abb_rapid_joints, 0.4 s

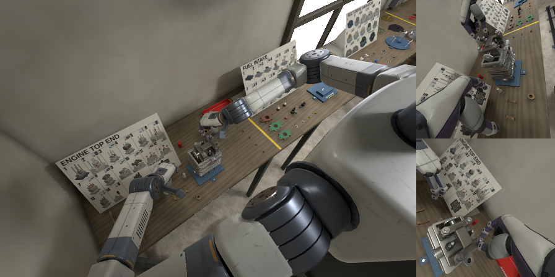R joints 65 18 -97 102 29 -65 69, 481 63 225, 0 0 -100, 88 48 0, 0, tips 24 38 124, 24 61 125, 7 44 74, -10 40 66, -21 39 60. L joints 19 72 -55 109 72 -29 -20, 416 295 170, 0 1 -100, -67 74 0, 81, tips 15 2 124, 24 -95 125, 6 -95 125, -10 -40 66, -22 -39 59. Torso joints 939. Base. Camera 88 344 950, 44 -31 -84, -58 -82 0
T_ROB_R: MoveAbsJ [64.6,18.2,-96.7,102.1,28.6,-64.8,68.7], vmax, fine, tool0;
T_ROB_R: g_MoveTo 0.0;
T_ROB_R: Set_thumb [23.6,38.4,124.2];
T_ROB_R: Set_index [23.9,61.5,125.2];
T_ROB_R: Set_middle [6.6,44.0,74.3];
T_ROB_R: Set_ring [-10.0,40.2,65.8];
T_ROB_R: Set_little [-21.0,38.7,59.7];
T_ROB_L: MoveAbsJ [19.4,72.0,-55.4,109.1,72.4,-29.1,-19.5], vmax, fine, tool0;
T_ROB_L: g_MoveTo 81.5;
T_ROB_L: Set_thumb [15.0,1.6,124.4];
T_ROB_L: Set_index [23.5,-94.8,125.4];
T_ROB_L: Set_middle [6.1,-94.9,125.3];
T_ROB_L: Set_ring [-10.3,-40.3,65.9];
T_ROB_L: Set_little [-21.6,-39.2,59.3];
Set_torso [939.1];
Set_base [0.0,0.0,0.0];

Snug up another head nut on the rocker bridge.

T_ROB_R: MoveAbsJ [62.8,16.2,-95.4,101.6,25.6,-70.8,74.9], vmax, fine, tool0;
T_ROB_R: Set_thumb [30.3,64.0,111.9];
T_ROB_R: Set_index [21.0,46.1,119.8];
T_ROB_R: Set_middle [6.5,44.0,74.4];
T_ROB_R: Set_ring [-10.2,39.9,65.2];
T_ROB_R: Set_little [-20.8,38.7,59.7];
T_ROB_L: MoveAbsJ [19.5,71.9,-55.4,108.7,73.1,-29.1,-20.2], vmax, fine, tool0;
T_ROB_L: Set_thumb [15.1,1.9,124.7];
T_ROB_L: Set_middle [6.1,-94.7,125.3];
T_ROB_L: Set_ring [-10.4,-40.3,65.4];
T_ROB_L: Set_little [-20.7,-38.6,59.5];
Set_base [0.0,-0.1,0.0];
